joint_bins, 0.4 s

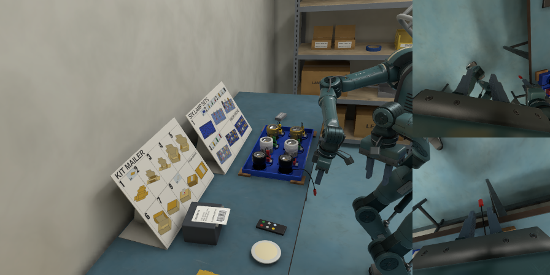R joints 80 -4 -103 80 -108 80 106, 429 85 797, 17 -6 -98, 32 95 -1, 26. L joints 69 85 -56 132 -82 101 92, 310 335 979, 0 0 -100, 70 -71 0, 39. Torso joints 356. Base. Camera 656 1213 1605, 16 -87 -47, -99 -13 -10

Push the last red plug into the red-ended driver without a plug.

121 126 123 120 123 121 125 60 128 128 128 128 128 128 128 90 128 128 128 128
